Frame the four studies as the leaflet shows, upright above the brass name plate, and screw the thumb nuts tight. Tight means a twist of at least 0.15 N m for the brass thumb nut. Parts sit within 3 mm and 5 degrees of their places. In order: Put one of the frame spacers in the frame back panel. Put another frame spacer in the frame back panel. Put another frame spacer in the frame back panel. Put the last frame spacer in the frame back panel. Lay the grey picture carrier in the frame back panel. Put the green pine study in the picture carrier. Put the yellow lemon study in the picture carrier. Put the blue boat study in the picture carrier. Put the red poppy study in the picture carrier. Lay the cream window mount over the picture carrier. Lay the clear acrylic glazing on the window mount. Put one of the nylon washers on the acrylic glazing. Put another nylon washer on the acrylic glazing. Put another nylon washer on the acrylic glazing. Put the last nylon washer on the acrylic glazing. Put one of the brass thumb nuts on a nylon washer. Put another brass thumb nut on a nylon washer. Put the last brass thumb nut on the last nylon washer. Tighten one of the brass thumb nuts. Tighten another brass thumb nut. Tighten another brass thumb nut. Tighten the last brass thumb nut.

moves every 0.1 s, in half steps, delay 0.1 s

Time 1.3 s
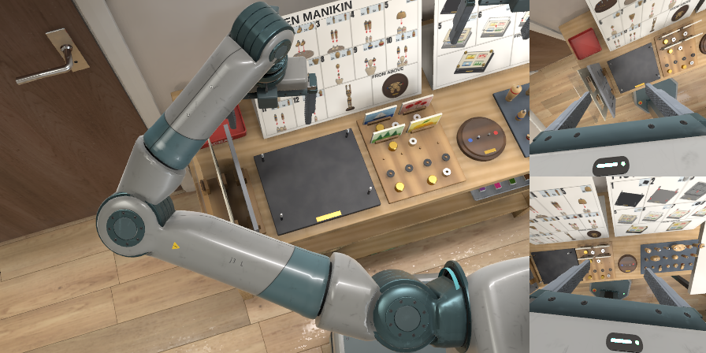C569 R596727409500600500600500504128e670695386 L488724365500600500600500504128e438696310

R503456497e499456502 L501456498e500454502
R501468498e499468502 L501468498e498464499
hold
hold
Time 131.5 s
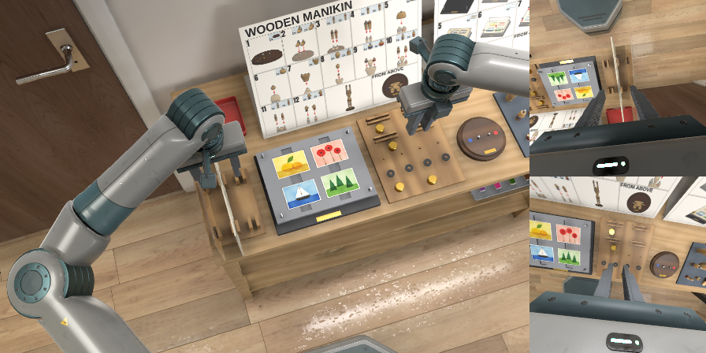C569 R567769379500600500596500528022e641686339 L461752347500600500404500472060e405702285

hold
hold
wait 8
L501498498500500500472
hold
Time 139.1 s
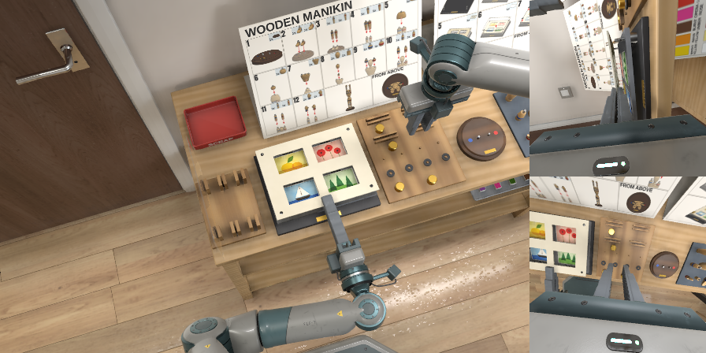C569 R567769379500600500596500528022e641687339 L517793349472507596502600494002e453789266

L498514499
hold
L500504498498500500500
hold
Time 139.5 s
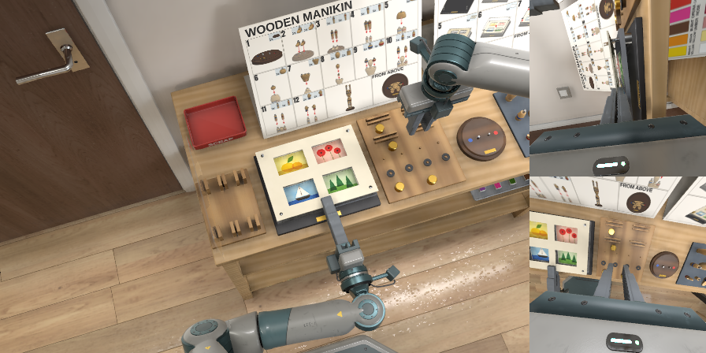C569 R567769379500600500596500528022e641687339 L517795349472507596502600494002e453790266

hold
hold
L500498498502500500515
L500498498502500500506
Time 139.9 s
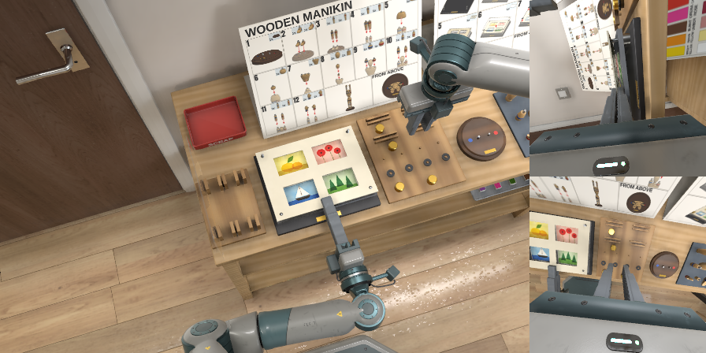C569 R567769379500600500596500528022e641687339 L517795349472508596502600492002e453790266

hold
hold
hold
hold
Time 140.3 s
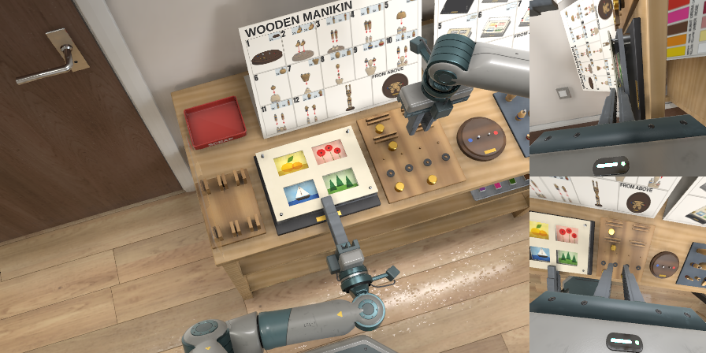C569 R567769379500600500596500528022e641687339 L517795349472507596502600493006e453790265

L499498496
L501498487
L505498476
L506496466
L507496461
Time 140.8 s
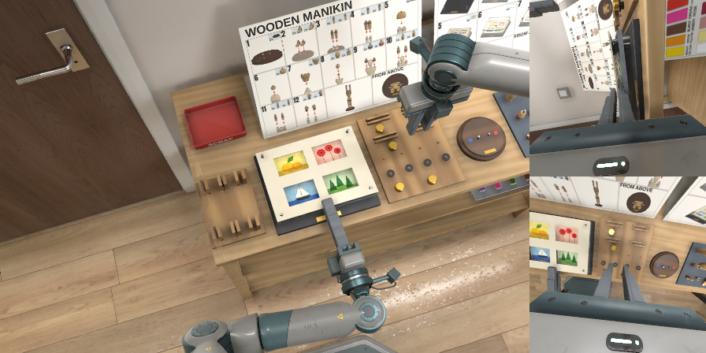C569 R567769379500600500596500528022e641687339 L518795346472507596502600493006e454791264

L505496470e506514480
L504498481500500500500
hold
hold
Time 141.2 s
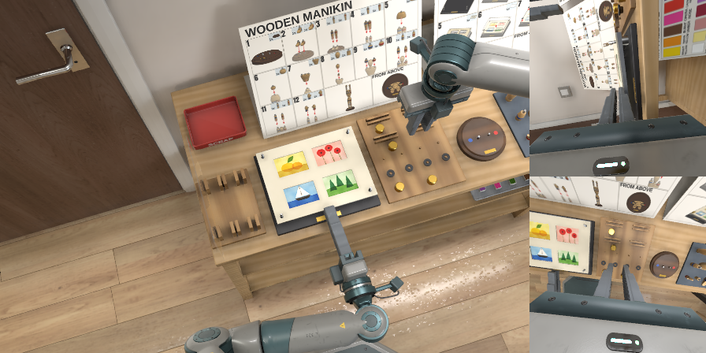C569 R567769379500600500596500528022e641687339 L519795343472507596502600493006e454792262

L500498498
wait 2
L496480501493508504526
L494460501481516509500
L485432506469526518500
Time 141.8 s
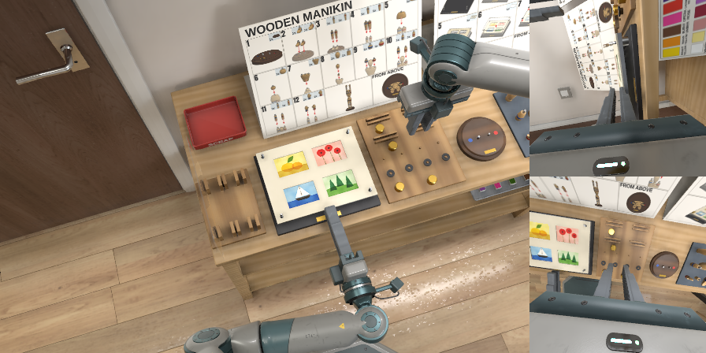C569 R567769379500600500596500528022e641687339 L519794343474509596501600491026e454793262

L477414507458536524500e415426559
L466406514453542528500e402410564
L458406520449546528500e392392567
L448412525449546528500
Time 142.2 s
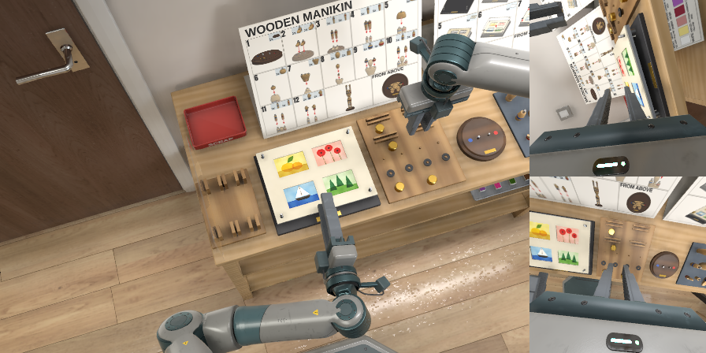C569 R567769379500600500596500528022e641687339 L514780346492532594483593467032e438779272

L442416524449546528500
L437422521449546528500
L428426519449548528500
L419428515447548529500
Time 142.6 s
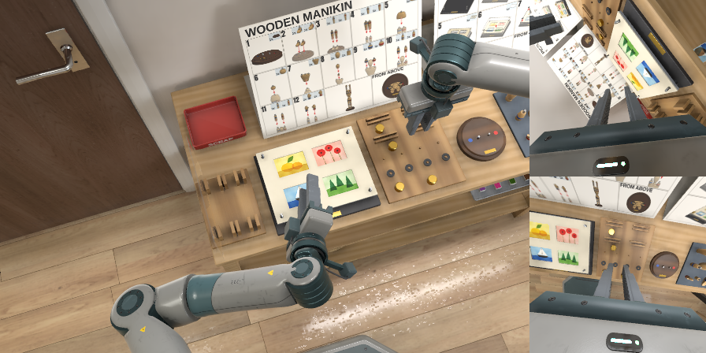C569 R567769379500600500596500528022e641687339 L504768350507557582458576450032e421756281

L406430512443548530500
L395432508439550531500
L386434504437552529500
L379438500437552529500
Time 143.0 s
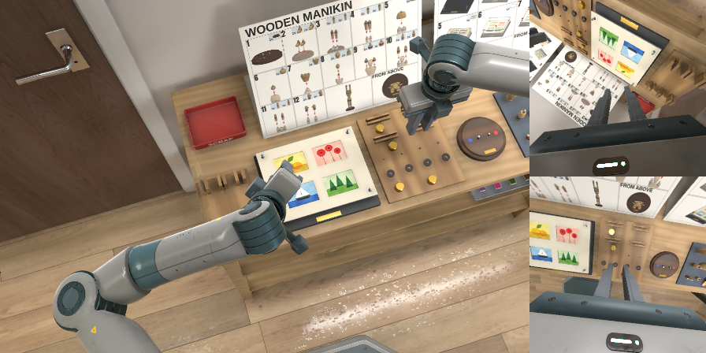C569 R567769379500600500596500528022e641687339 L490759353513579560435553445032e409735282

L372450489439552529500
L367464476439552529500
L366482464443550528500
L371496457447546527500e488434495
